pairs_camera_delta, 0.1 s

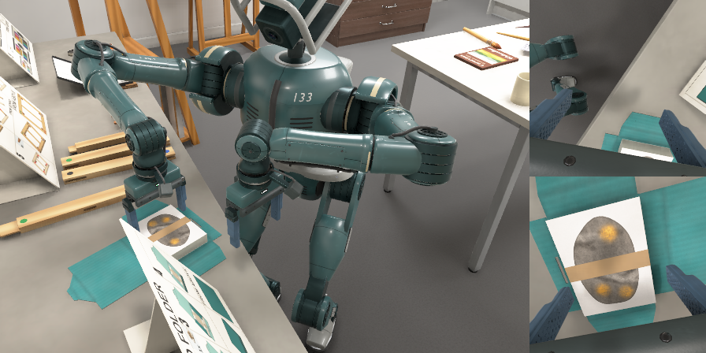R -234 90 1048, 0 80 60, -72 41 -55, 110. L -18 103 961, 0 80 60, -71 42 -56, 104. Base. Camera 761, 0 -80 -60

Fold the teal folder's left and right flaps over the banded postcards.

R: position x=-49 y=-15 z=+16 rotation rx=+0.0 ry=+0.0 rz=-0.1 grip=-6 | L: position x=-24 y=+12 z=+7 rotation rx=-0.1 ry=+0.0 rz=+0.0 | base forward=+0 left=+0 turn_left=+0.0
